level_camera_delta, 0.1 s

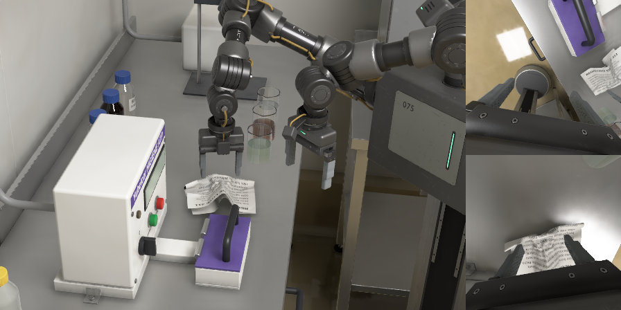R -6 1080 1726, 0 100 0, 99 0 17, 80. L 191 916 1474, 0 100 0, -60 0 80, 110. Camera 1135, 1 51 86, 100 -3 0

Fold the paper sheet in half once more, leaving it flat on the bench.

R500501502500499500500 L500500499
